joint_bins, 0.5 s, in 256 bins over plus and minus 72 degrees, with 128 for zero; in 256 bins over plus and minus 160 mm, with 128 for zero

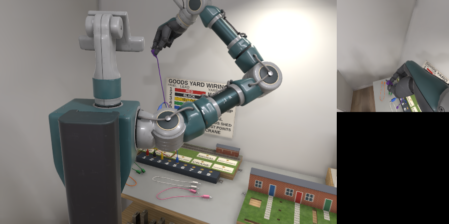R joints 129 59 -68 104 128 -85 45, 354 -101 603, -19 44 -88, 87 48 6, 0, tips 15 35 124, 16 56 125, 6 45 63, -10 43 56, -22 42 51. Torso joints 729. Camera -616 -199 675, 95 4 -30, 5 -100 2

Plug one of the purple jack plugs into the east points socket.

129 126 129 125 129 127 129 0 129 128 128 128 128 128 128 128 128 128 128 128 128 128 128 128
